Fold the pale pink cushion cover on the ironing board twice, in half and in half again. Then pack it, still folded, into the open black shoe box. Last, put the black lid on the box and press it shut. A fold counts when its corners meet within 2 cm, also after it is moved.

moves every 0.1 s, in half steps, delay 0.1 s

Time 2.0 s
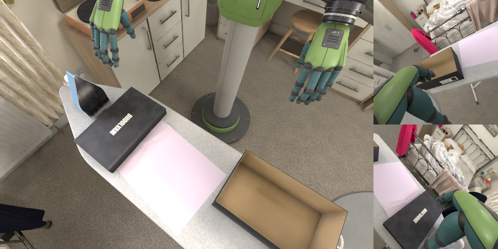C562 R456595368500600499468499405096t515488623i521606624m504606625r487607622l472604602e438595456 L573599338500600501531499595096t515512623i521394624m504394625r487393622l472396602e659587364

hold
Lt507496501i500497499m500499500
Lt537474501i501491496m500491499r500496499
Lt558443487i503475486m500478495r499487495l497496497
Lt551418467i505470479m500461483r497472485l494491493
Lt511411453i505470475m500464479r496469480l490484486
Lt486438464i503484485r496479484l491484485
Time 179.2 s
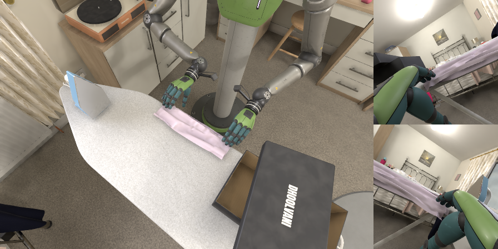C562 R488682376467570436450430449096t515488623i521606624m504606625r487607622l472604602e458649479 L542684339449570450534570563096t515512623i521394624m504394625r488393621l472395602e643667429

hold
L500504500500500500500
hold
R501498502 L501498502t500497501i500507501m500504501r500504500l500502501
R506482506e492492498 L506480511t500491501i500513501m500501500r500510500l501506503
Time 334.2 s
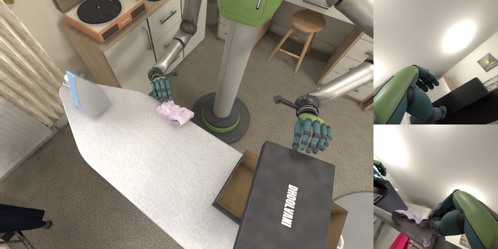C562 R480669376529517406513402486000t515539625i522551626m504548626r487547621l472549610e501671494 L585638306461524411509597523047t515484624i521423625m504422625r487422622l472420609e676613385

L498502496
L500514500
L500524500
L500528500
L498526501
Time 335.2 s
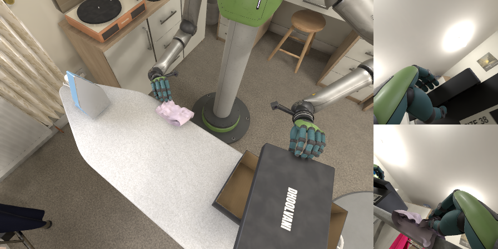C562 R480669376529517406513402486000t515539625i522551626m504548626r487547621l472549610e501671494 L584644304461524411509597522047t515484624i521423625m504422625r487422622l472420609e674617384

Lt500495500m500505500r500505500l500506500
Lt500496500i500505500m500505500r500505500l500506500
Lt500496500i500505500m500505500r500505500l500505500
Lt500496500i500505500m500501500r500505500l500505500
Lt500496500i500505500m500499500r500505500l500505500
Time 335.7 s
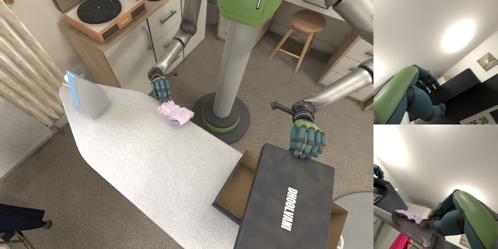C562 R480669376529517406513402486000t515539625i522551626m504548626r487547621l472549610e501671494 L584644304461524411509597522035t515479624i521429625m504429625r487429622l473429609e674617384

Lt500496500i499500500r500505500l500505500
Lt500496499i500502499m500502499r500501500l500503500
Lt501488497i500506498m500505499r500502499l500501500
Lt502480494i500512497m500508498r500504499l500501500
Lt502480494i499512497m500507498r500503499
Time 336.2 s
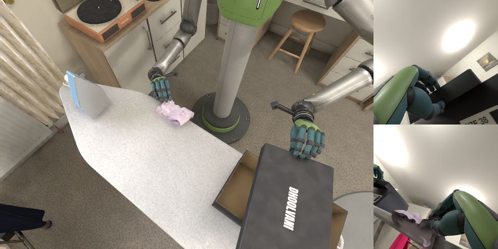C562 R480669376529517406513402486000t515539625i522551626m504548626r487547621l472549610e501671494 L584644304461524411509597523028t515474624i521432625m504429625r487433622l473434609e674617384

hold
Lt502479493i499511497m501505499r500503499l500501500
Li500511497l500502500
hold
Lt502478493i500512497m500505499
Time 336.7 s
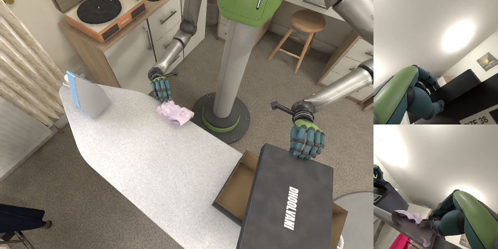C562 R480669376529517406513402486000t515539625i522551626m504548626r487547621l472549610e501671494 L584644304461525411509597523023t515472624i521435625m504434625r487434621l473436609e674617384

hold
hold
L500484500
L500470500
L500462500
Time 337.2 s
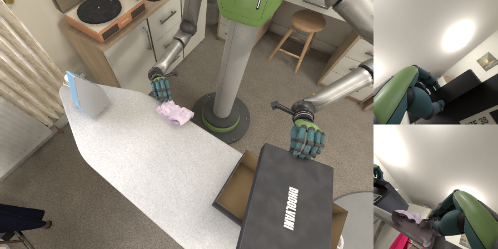C562 R480669376529517406513402486000t515539625i522551626m504548626r487547621l472549610e501671494 L584643304461525411509597523023t515472624i521435625m504434625r487434621l473437609e674616384

L500468500
L500480500
hold
hold
hold
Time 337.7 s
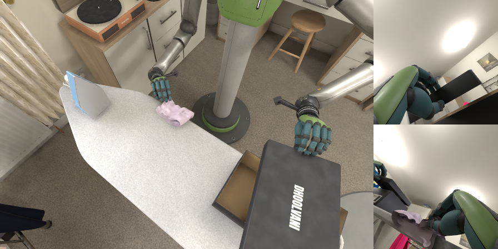C562 R480669376529517406513402486000t515539625i522551626m504548626r487547621l472549610e501671494 L584636304461525411509597523023t515472624i521435625m504434625r487434621l473437609e676613384

L478498519500508500500
L455494538502516499500
L437490552502522499500
L426488560502524499500
L421490563504522498500e483516489
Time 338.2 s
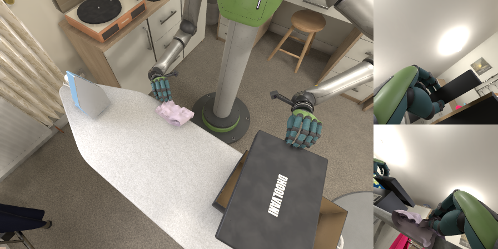C562 R480669376529517406513402486000t515539625i522551626m504548626r487547621l472549610e501671494 L576635311453526416512597523023t515472624i521435625m504434625r487434621l473437609e675613384

L415494566504518498500e475526486
L414498564502510499500e461544487
L415502562t502477492i499512496m500506498r501502500l500501500
L413502563
L415506562502500499500
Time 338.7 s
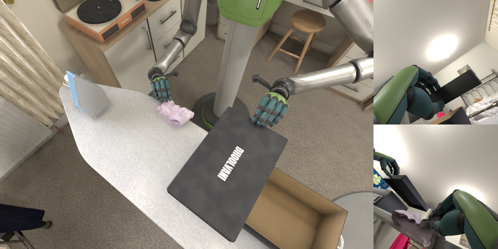C562 R480669376529517406513402486000t515539625i522551626m504548626r487547621l472549609e501671494 L553634329443528423516596524023t515472624i521435625m504434625r487434621l473437609e667623381

L424524557e433562498
L434548547502502499500
L458576527502502499500
L484596509502500499500
L502600499502500499500e484526517
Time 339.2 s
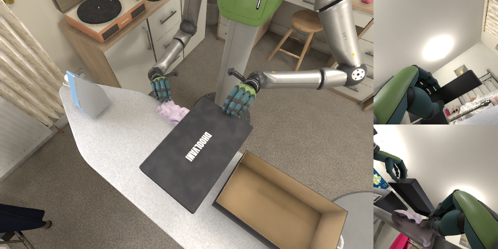C562 R480669376529517406512402486000t515539625i522551626m504548626r487547621l472549610e501671494 L534644342443530424517595525022t515472624i521436625m504434625r488434622l473438609e651640382

L503592496502500499500e486520512
L504572495
L505558497502500499500
L504532498
Lt504477492i500511497
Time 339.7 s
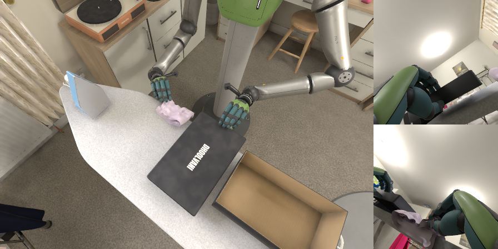C562 R480669376529517406513402486000t515539625i522551626m504548626r487547621l472549610e501671494 L535666342443532424518595526022t514472624i521436625m504434625r488434622l473438609e647646385

hold
hold
L501508502500498500500
L501518506503498501500
L502520508503498501500
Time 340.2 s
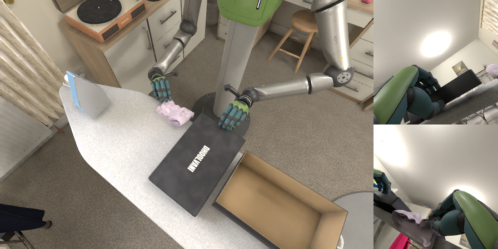C562 R480669376529517406513402486000t515539625i522551626m504548626r487547621l472549610e501671494 L535668342443532424518595527022t515472624i522435625m504434625r488434622l473438609e647647386

L501514506503498501500
L499508503
hold
hold
L500500500t502488497i499506499m500503499r500501500
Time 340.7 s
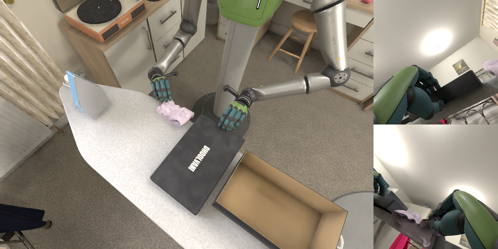C562 R480669376529517406513402486000t515539625i522551626m504548626r487547621l472549610e501671494 L535671343444533424517594529022t515472624i522436625m504434625r488434622l473438609e646648387

L500498500t500501500i500501500m500501500r500501500
L500496500i500499500m500499500r500499500l500499500
L502498504
L515500524m500499500
L522502545t500501500i500498500m500498500r500498500l500498500
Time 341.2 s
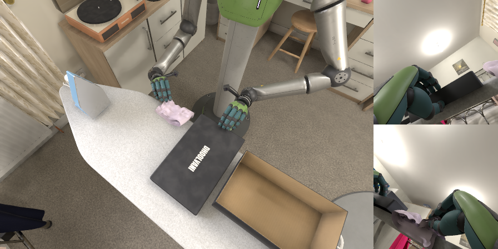C562 R480669376529517406513402486000t515539625i522551626m504548626r487547621l472549610e501671494 L535671344444534424517594529024t515473624i522434625m504433625r488433622l473437609e646648387

L499506557496504502500t500508500i500493500m500493500r500493500l500491500
L463508558495512503500t500513500i500487500m500487500r500490500l500488501e476518506
L440512557493516504500t500516500i500483500m500485500r500489500l499481501e458524502
L434512551493514504500t500517500i499482500m500484500r500487500l499480499e450526504
L432512550493514504500t500518500i499482500m500482500r500484500l500481497
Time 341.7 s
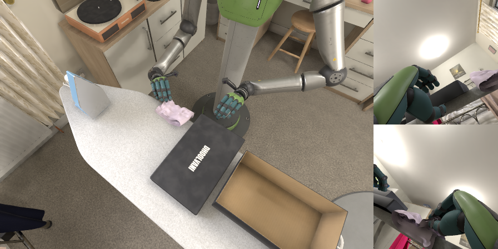C562 R480669376529517406513402486000t515539625i522551626m504548626r487547621l472549610e501671494 L532672357440531426518595525043t515482624i522425625m504424625r488425622l473427610e644651390

L429510550493516504500t500515500i500486500m500485500r500482500l501487496
L426510544494512501500r500487499l501493497
L423508539498508501500l500495498
L423506535500504500500i500499500
L427506528r500499500l500499500
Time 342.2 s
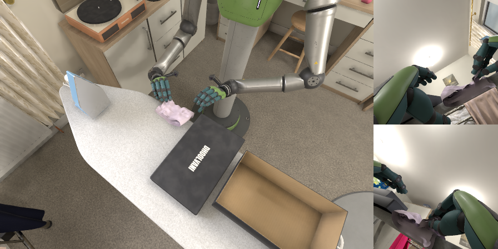C562 R480669376529517406513402486000t515539625i522551626m504548626r487547621l472549610e501671494 L513675370430525432518597517087t514504624i521402625m504402625r488402622l473404606e628659393

L434504524l499500500
L447502520l499500500
L472502511l500499500
hold
L500500500
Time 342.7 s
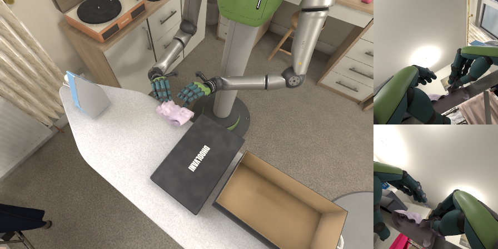C562 R480669376529517406512402486000t515539625i522551626m504548626r487547621l472549610e501671494 L496676377430524433518597517088t514505624i521402625m504402625r488401621l472401605e614663398

hold
L498500496
L482500480
L466500462t501498500i500503500m500502500r500503500l500501500
L457500455t501494501i500502500e457488480
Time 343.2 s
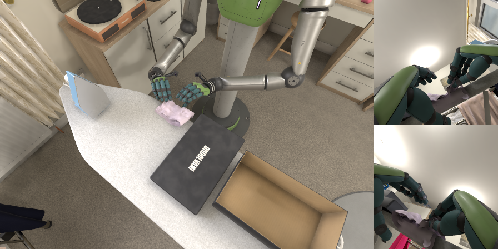C562 R480669376529517406513402486000t515539625i522551626m504548626r487547621l472549610e501671494 L494676375430525433518597517088t514505624i521402625m504402625r488401621l473402606e612662397

L461500457t500497500m500502500l499502501
L475498475t500498500r500503500l499500500
L493496492t500493500i500504500m500502500r500506500l499501501
L506494506t500498500i500502500m500502500r500503500
L510494510t500495500i500504500m500505500r500506500l500503501
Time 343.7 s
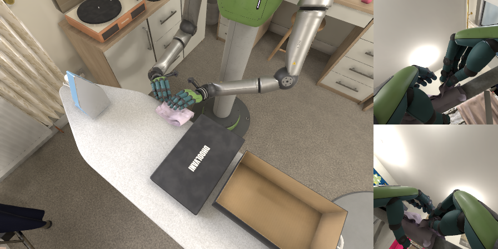C562 R480669376529517406513402486000t515539625i522551626m504548626r487547621l472549610e501671494 L486676367430525433518597517080t515499624i521405626m504404625r488406621l473407608e605660394

L511492512t500497500i500504500m500505500
L509490509t500496500i500504500m500505500r500505500l500505501
L506488506t500496500i500504500m500505500r500504500
L503490505i500505500m500505500
L502492504m500505500
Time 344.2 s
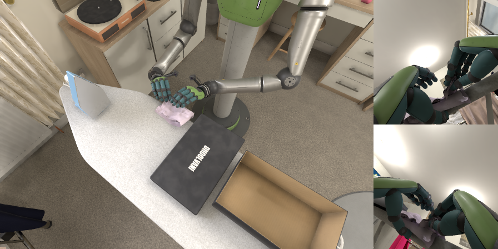C562 R480669376530517406513402486000t515539625i522551626m504548626r487547621l472549610e501671494 L488674369430525433518597517069t515494624i521410625m504410625r488412621l473412609e608661394

Lt500495500i500502500m500501500r500503500l500502500
Lt500487499i500505500m500503500r500504500l500503500
Lt500498500i500502500m500501500r500503500l500502500
Lt500504500i500501500r500498500l500498500
Li500498500
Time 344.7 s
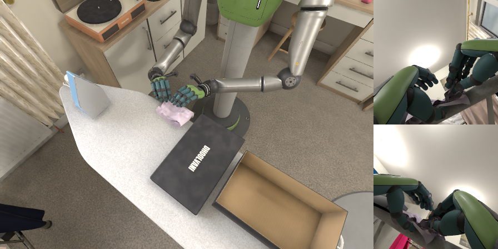C562 R480669376529517406513402486000t515539625i522551626m504548626r487547621l472549610e501671494 L488672370430525433518597517054t515484624i521417626m504415625r488417621l473416609e608661394

Lt500504500i500499500
hold
hold
L500496500t500499500r500504500l500504500
L499490498t500493500i500503500m500502500r500506500l500506500
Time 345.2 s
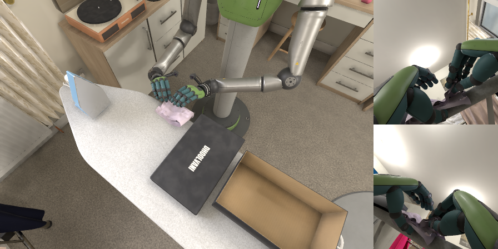C562 R480669376529517406513402486000t515539625i522551626m504548626r487547621l472549610e501671494 L488672370430525433518597517060t515491624i521416626m504416625r488415621l473413609e608661394

L499488498t500497500i500502500r500502500l500501500
L499488498t500496500i500505500m500505500r500503500l500502500
Lt500493500m500502500r500504500l500503500
L500498500t500499500i500502500m500502500r500502500l500501500
Lt500495500i500503500m500502500r500504500l500504500
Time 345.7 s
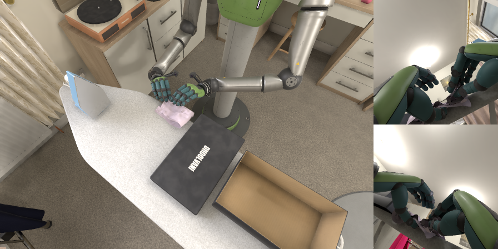C562 R480669376529517406513402486000t515539625i522551626m504548626r487547621l472549610e501671494 L488670370430525433518597517052t515486624i521419626m504419625r488420621l473418609e609660394

Lt500502500i500501500r500499500l500499500
Lt500501500m500501500r499500500
L500498500t500499500i500501500r500502500l500503500
L499494498t500493499i500504499m500501499r500505500l500506500
L498492496t500498500i500503500m500503500r500502500l500501500
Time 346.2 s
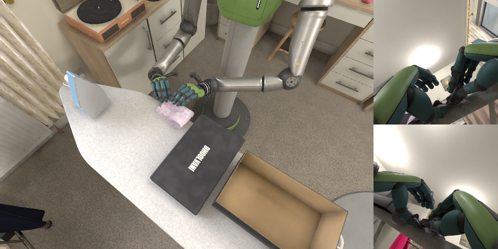C562 R480669376529517406513402486000t515539625i522551626m504548626r487547621l472549610e501671494 L488670370430525433518597517047t515484624i521422626m504421625r487422621l473419609e609660394

L497492495t500497500i500504500m500505500r500503500l500502500
L496496493t500497500i500504500r500504500l500504500
L496500493i500505500m500505500l500503500
L495500496t500498500i500501500m500501500r500504500l500505500
Lt500493499i500504500m500502500r500504500l500504500
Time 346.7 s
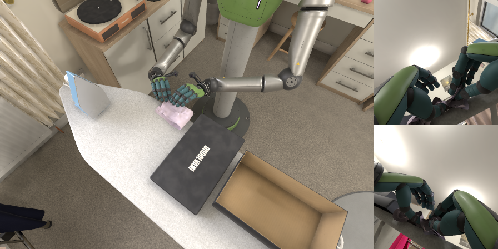C562 R480669376529517406513402486000t515539625i522551626m504548626r487547621l472549610e501671494 L488668368430525433518597517036t515478624i521428625m504426625r488428621l473426609e608660393

Lt500499500i500501500m500502500r500499500l500501500
Lt500495499i500504499r500503500l500503500
Lt500503501i500499500r500498500l499498500
L500502500t500501500i500501500m500501500r500501500l499501500
R500498500 L500504500t500498501i500503501m500505501r500505500l500505500
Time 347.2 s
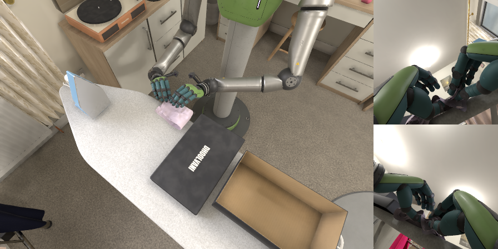C562 R480669376529517406513402486000t515539625i522551626m504548626r487547621l472549610e501671494 L487668368430525433518597517028t515473624i521432625m504430625r488432621l473430610e608660393

R500496500 L501508502t500496500m500505500r500505500l500505500
R500496500 L501508502t500496500i500505500m500505500r500505500l500506500
R500494500 L501508502t500495500i500506500m500506500r500505500l500506500
L500506500i500506500m500505500r500505500l500506500
R500496500 L501506502t500496500i500506500m500505500r500505500l500506500
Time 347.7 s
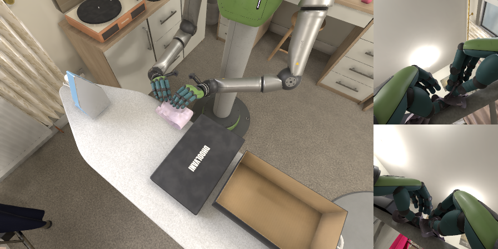C562 R480668376529517406513402486000t515539625i522551626m504548626r487547621l472549610e501671494 L487670368430525433518597517019t515470624i521437626m504436626r488437622l472436610e608660393

L501506502t500496500i500506500m500506500r500505500l500506500
R500498500 L501508502t500496500i500506500m500505500r500505500l500506500
L503508501t500496500i500506500m500506500r500505500l500506500
L503508501t500495500i500507499m500506499r500505500l500506500
Lt499495500i500507499m500506500r500505500l500506499
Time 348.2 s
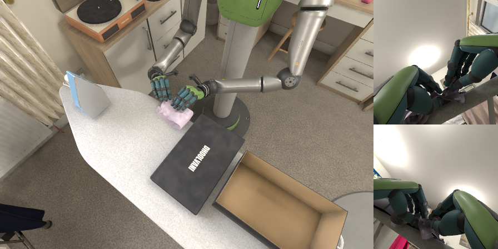C562 R480667376529517406512402486000t515539625i522551626m504548626r487547621l472549610e501671494 L488672369430525433518597517004t516464624i521446626m504444626r488445622l472446610e608660394

Lt499495500i500506499m500505500r500505500
Lt500493500m500505500r500505500
Lt500492499
Lt501491497i499505498
Lt501484495i499508497m500504498
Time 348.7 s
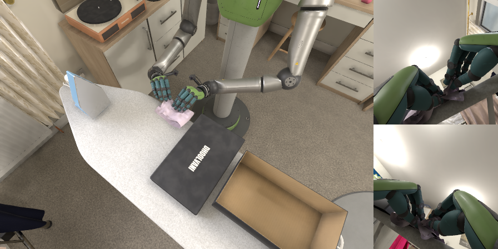C562 R480667376529517406513402486000t515539625i522551626m504548626r487547621l472549610e501671494 L488672369430525433518597517000t515463626i522450626m504451626r488453622l472451609e608660394

Lt502479493i498511496m500506497
Lt502478493
hold
hold
hold
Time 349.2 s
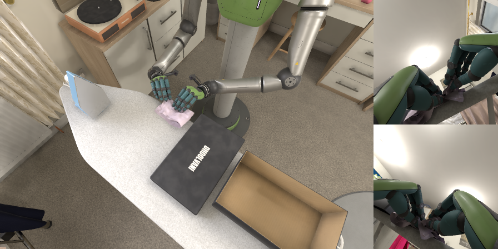C562 R480667376529517406513402486000t515539625i522551626m504548626r487547621l472549610e501671494 L488672369430525433518597517000t514463626i520449626m503451626r488453622l472451609e608660394

hold
R498506501488500495500
R499512503476498493500
R501514502470498491500
R498514501470498491500
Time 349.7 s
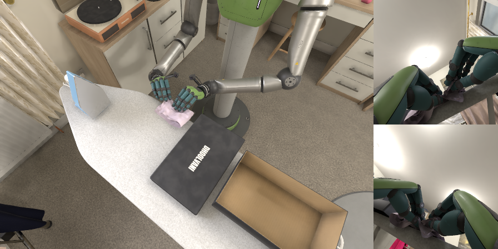C562 R480668377530508405510401494000t515539625i522551626m504548626r487547621l472549610e503672490 L488672369430525433518597517000t514462626i520449626m503451626r488453622l472451609e608660394

R499516498472496490500
R499514498475496491500
R500508500483498493500
hold
hold
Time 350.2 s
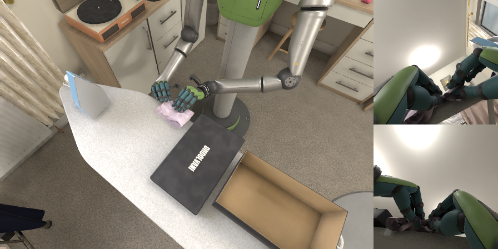C562 R479671377532483407501402519000t515539625i522551626m504548626r487547621l472549610e503670477 L488672369430525433518597517000t514462626i520449626m503451626r488453622l472451609e608660394

hold
R500500500t501517494i498490496m500495498r500501500l500501500
R500496500t501510496i499497499m500501499r500505501l499505500
R501494502t500499498i499506499m500509499r500510500l499510501
R501494502t500493499i500511500m501512500r500513500l500515500
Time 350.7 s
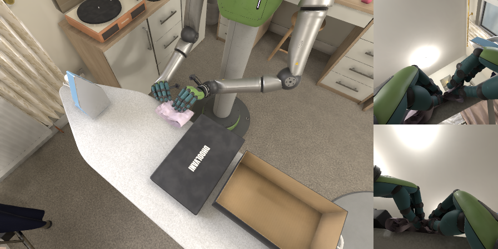C562 R479671377532483407501402519000t515538625i521551626m504548626r487548622l472550609e503670477 L488672369430525433518597517000t514462626i520449626m503451626r488453622l472451609e608660394

R501494502t500491500i500513500m500512500r501509500
R499494503i500509500m500508501r500508500l501506499
R495496512t500497500i500503500m500504500r500504500l501502500
R491500521l501501500
R488504529i500499500e494504526
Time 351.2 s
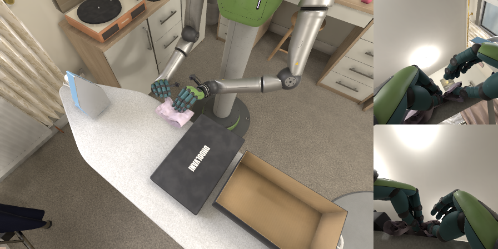C562 R479669378532483407501402519017t515531624i521564625m504562626r488562621l472564609e504670479 L488672369430525433518597517000t514462626i520449626m503451626r488453622l472451609e608660394

R489506533e494504531
R488504536
R489506533
R494504522
hold
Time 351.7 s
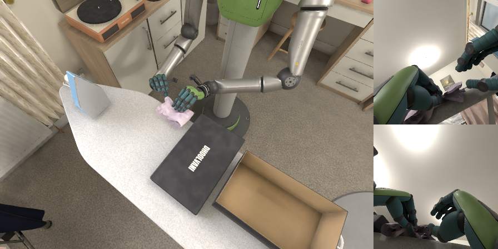C562 R476670386532483407501402518017t515531624i521563625m504562625r488563622l473565609e503671486 L488672369430525433518597517000t514462626i520449626m503451626r488453622l472451609e608660394

hold
hold
R502504499t500497500i500503500m500503500r500503500l500503500
R506508499
R508510498t500495500i500506500m500506500r500506500l500506500
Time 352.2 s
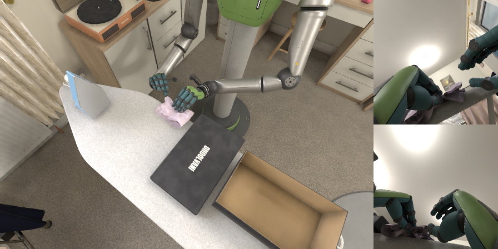C562 R476670388532483407501402519017t515531624i521563625m504562625r488563622l473565609e503671487 L488672369430525433518597517000t514462626i520449626m503451626r488453622l472451609e608660394

R505510497t500498500i500502500m500503500r500502500l500502500
R504510495t500494500i500506500m500506500r500506500l500506500
R504510495t500498500i500502500m500502500r500502500l500502500
R505510493t501493500i500507500m500506500r500506500l500507500
R506510490t501498500i500502500m500502500r500502500l500502500
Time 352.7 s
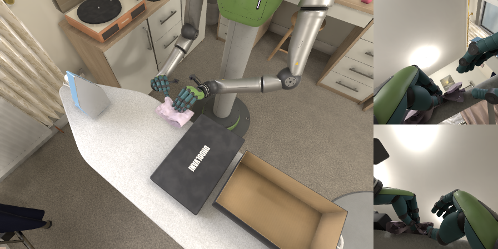C562 R477673387532483407501402519031t514524624i521570625m504570625r487571622l473573609e503671485 L488672369430525433518597517000t514462626i520449626m503451626r488453622l472451609e608660394

R509506484t500493500i500507500m500507500r500507500l500507500
R513504477
R512502468i500504500
R511498465t500501500i500498500m500498500r500498500l500498500
R507490476
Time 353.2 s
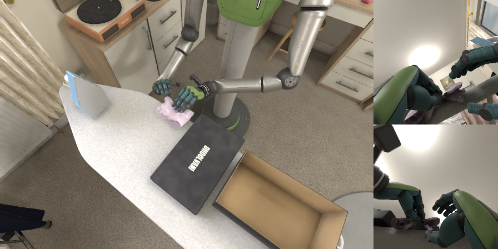C562 R480675382532483407501402519045t515517624i521577626m504577625r487578622l473580610e503671480 L488672369430525433518597517000t514462626i520449626m503451626r488453622l472451609e608660394

R504486486t500503500l500499500
R501486497r500497500l500496500
R498486501t501506499i500497499m500499499r500494500l500494500
R496488502t500504500i500494500m500495500r500495500l500497500
R496488502t500504500i500495500l500497500
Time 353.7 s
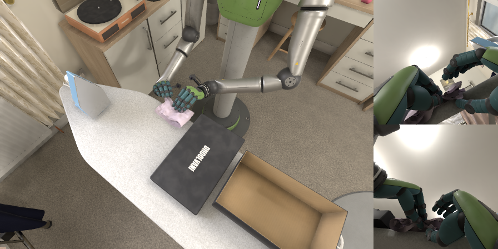C562 R481672378532483407501402519038t515521624i521574625m504574625r487573622l472575610e504670479 L488672369430525433518597517000t514462626i520449626m503451626r488453622l472451609e608660394

hold
Rt500503500i500498500m500499500r500496500l500495500
Rt500500501i500499500m500499500r500499500l500499500
Rt500502500i500498500m500499500r500496500l500496500
Rt500501500i500498500m500498500
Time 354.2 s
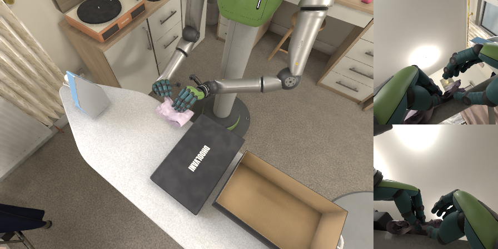C562 R481670378532483407501402519029t515525624i521569625m504570625r487568622l472570610e505671479 L488672369430525433518597517000t514462626i520449626m503451626r488453622l472451609e608660394

R500502500t500505500i500495500m500495500r500495500l500495500
R501504502i500495500m500495500r500495500l500494500e493500504
R499506503t500504500i500495500m500495500r500495500l500494500
R497506504t500505500i500495500m500495500r500495500l500494500
R499504503i500495500m500495500r500495500l500494500
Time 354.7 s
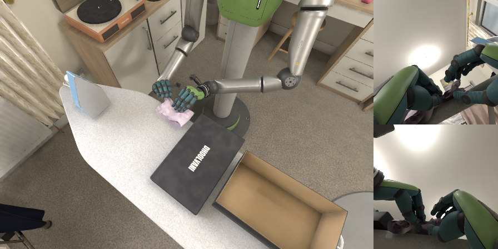C562 R480671379532483407501402519018t515530624i521563625m504564625r487561622l472563610e504671480 L488672369430525433518597517000t514462626i520449626m503451626r488453622l472451609e608660394

Rt500504500i500495500m500495500r500495500l500493499
R500504500t500505500i500495500m500495500r500495500l501493499
Rt500505500i500494500m500495500r500495500l501494500
R499502498t500505500i500494500m500495500r500494500l500495500
R499502498t500505500i500494500m500495500r500494500l500496500
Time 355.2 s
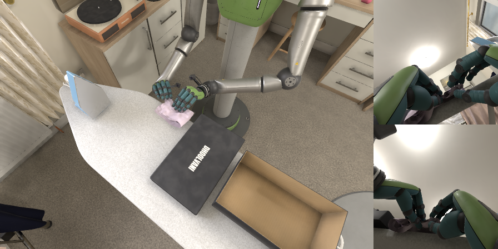C562 R480672379532483407501402518006t515535625i521556626m504557625r487555622l472554609e504670480 L488672369430525433518597517000t514462626i520449626m503451626r488453622l472451609e608660394

Rt500505500i500494499m500495500r500495500
Rt500506500i500494498m500494500
Rt500508499m500494499
Rt500509497i499494498m500498499
Rt501515495i499491497m500498498
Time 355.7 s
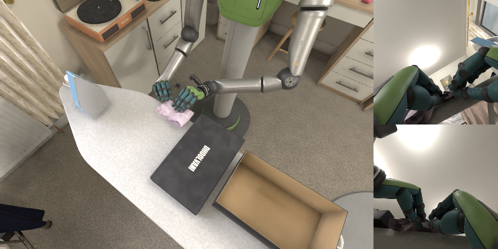C562 R480672379532483407501402519000t515539626i522551626m504549626r487547622l472549609e503670479 L488672369430525433518597517000t514462626i520449626m503451626r488453622l472451609e608660394

Rt502519492i498488495m500496497
Rt502519493
hold
Rm501496498
hold
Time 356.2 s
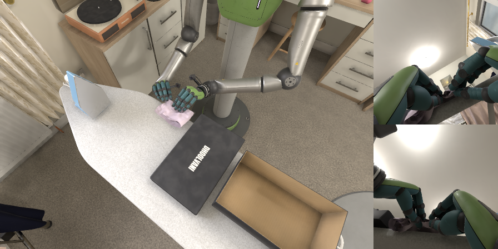C562 R480672379532483407501402519000t514539625i521551626m503549625r487547622l472549609e503670479 L488672369430525433518597517000t514462626i520449626m503451626r488453622l472451609e608660394

hold
hold
hold
hold
hold
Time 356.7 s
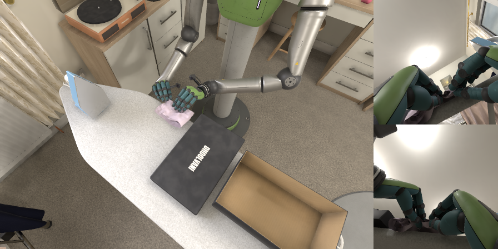C562 R480672379532483407501402519000t514539625i521551626m504550625r487547622l472549609e503670479 L488672369430525433518597517000t514462626i520449626m503451626r488453622l472451609e608660394

hold
hold
hold
hold
hold
